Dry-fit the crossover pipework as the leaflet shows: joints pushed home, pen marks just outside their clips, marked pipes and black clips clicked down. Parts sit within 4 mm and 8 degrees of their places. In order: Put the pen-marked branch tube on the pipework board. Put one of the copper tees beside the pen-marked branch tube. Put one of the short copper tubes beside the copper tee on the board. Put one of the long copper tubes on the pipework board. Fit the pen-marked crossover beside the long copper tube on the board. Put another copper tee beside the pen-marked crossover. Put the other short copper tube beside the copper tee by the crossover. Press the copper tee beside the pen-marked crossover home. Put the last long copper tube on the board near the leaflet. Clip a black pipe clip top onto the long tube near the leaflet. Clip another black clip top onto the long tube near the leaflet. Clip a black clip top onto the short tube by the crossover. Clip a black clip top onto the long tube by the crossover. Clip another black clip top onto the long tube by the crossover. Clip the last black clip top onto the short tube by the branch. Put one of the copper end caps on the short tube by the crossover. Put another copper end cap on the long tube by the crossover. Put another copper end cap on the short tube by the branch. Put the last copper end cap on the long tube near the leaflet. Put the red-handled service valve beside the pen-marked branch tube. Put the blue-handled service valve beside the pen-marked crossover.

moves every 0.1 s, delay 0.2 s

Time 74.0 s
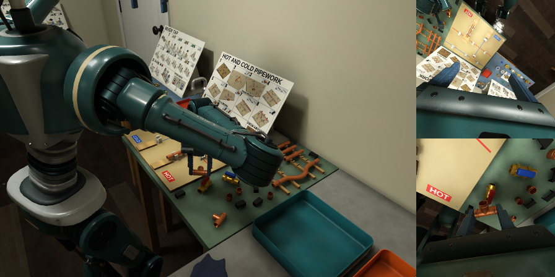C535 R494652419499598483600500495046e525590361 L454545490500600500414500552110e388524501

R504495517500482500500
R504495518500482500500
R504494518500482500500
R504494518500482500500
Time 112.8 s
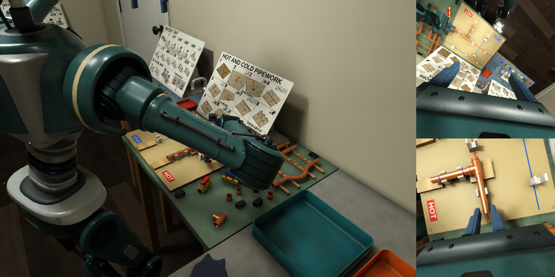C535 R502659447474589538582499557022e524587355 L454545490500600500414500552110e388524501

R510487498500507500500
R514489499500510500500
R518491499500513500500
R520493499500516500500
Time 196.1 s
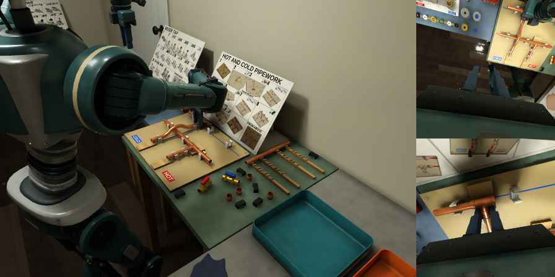C535 R490663509500600500558500418019e502592436 L425582516500600500558500418030e351522507

R498500499
R498500498
hold
hold
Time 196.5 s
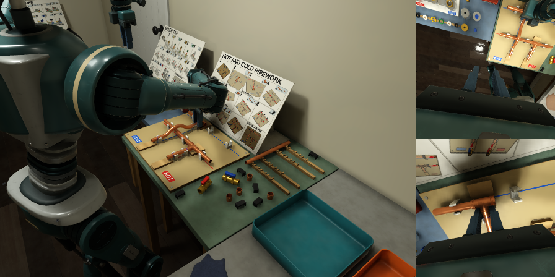C535 R489663509500600500557500418019e502592436 L425582516500600500558500418030e351522507

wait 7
R498500499
R499500499
R500500500
hold
R501500500
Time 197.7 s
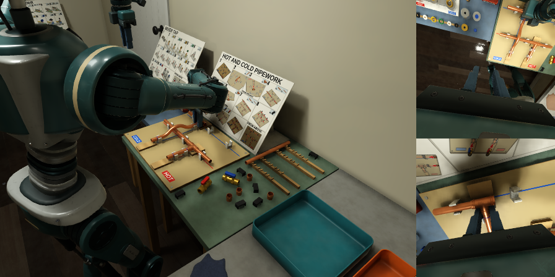C535 R489663509500600500557500418019e503592436 L425582516500600500558500418030e351522507

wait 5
R500499500
hold
R499500500
hold
R499500499
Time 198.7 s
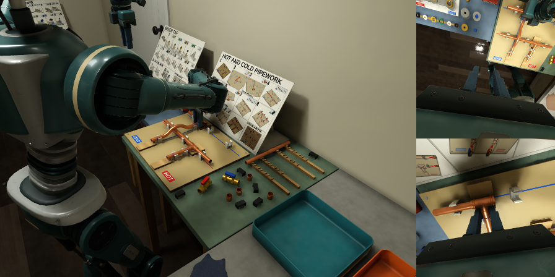C535 R489663509500600500558500418019e502592436 L425582516500600500558500418030e351522507

hold
hold
R500500500
R500500500499500500514
R500499500500500500511
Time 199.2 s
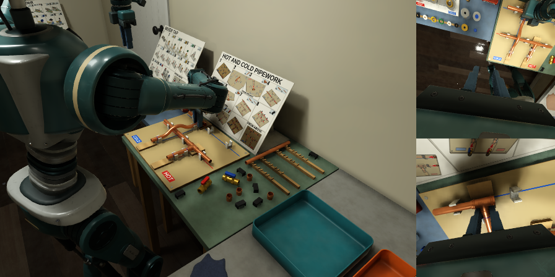C535 R489663508500600500558500418019e503592436 L425582516500600500558500418030e351522507

hold
hold
hold
hold
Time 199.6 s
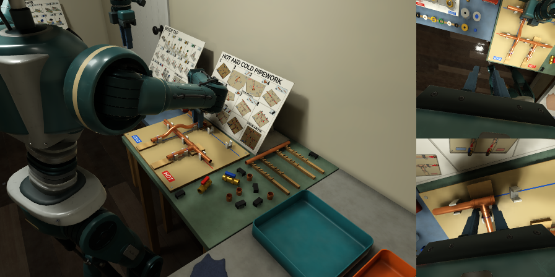C535 R489663508500600500558500418030e502592436 L425582516500600500558500418030e351522507

R500499500
R500497500
R500493500
R500490500e504492501
R502487497500500499500
R504485493501501499503
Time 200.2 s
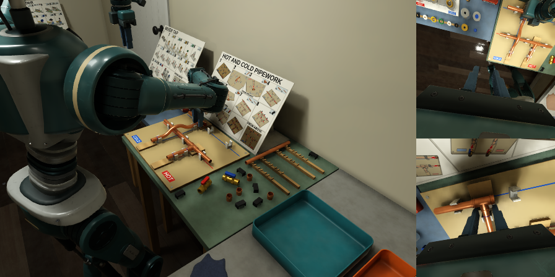C535 R489661508500600500558500418030e503592436 L425582516500600500558500418030e351522507

R507484487502500497500
R510484480503500495495
R514486472504500494500
R519487465505500493500
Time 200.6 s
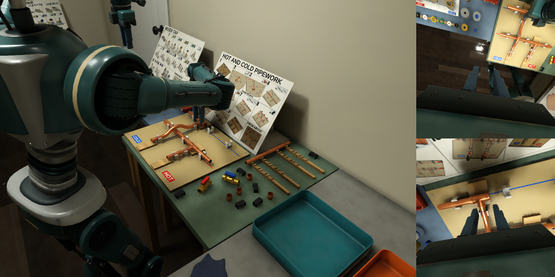C535 R491655506503600502557500418033e508588432 L425582516500600500558500418030e351522507

R523489462507501493500
R526491462508501494497
R528495462508501494507e523491451
R530497463508501494500
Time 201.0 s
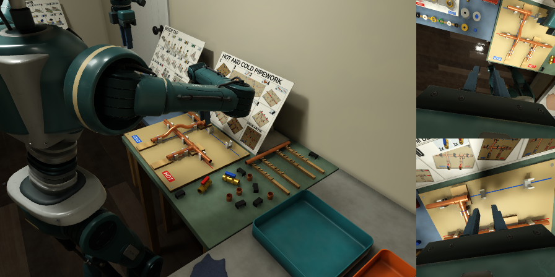C535 R499649491513599511557501418027e521585417 L425582516500600500558500418030e351522507

R532499464509501495500
R533500464510501495500
R534499463510501495500
R534498463510501495503
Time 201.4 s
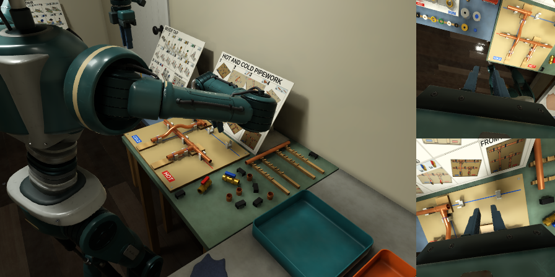C535 R512647475521595523556508418024e529582394 L425582516500600500558500418030e351522507

R534499465509501495500
R534501469508501495494
R534504478507501496500
R534507487505500497500
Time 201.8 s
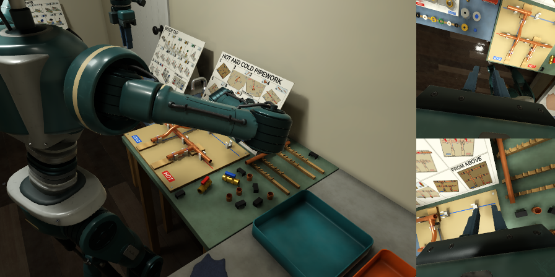C535 R527647459529588537556516418027e530578369 L425582516500600500558500418030e351522507

R534511496503500498500
R532514504502500499500e501501506
R528516509e503504513
R523515511
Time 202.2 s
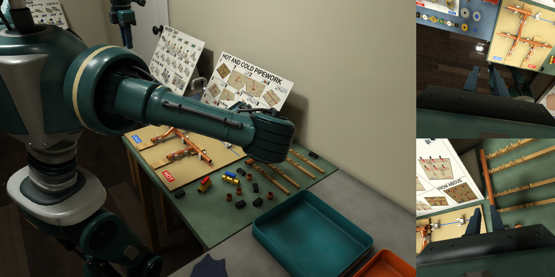C535 R542650453533584544556520420021e529575360 L425582516500600500558500418030e351522507

R517515510
R511513509
R507512507
R505509505
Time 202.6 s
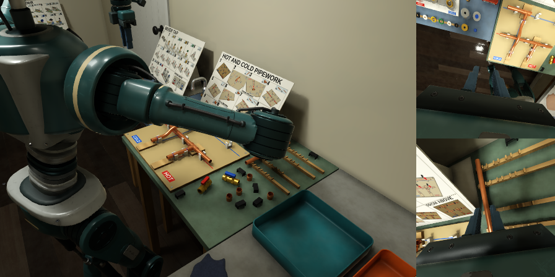C535 R552656458533583545556521420021e530578366 L425582516500600500558500418030e351522507

R502507503
R501504502
hold
hold
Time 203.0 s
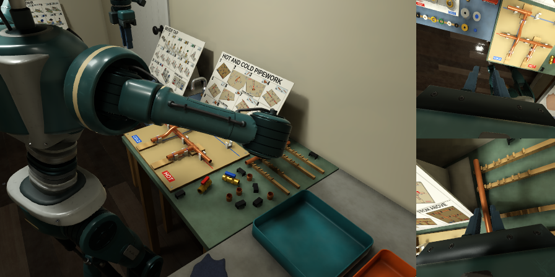C535 R555661460533583545556520420021e530580369 L425582516500600500558500418030e351522507

hold
R500500500
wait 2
R500501501
R500502502
R501504503
R502505503
